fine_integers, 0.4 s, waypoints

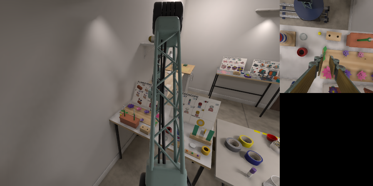R 340 -664 172, 1 1 -100, 100 -6 0, 25. Base. Camera 26 132 884, 44 -74 -51, -86 -51 0
33951,-66448,17193,-22779,-21546,-206,2467,0,0,0

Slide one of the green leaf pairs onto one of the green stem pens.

32744,-67055,5010,-23070,-21297,-42,2467,-23,2,0
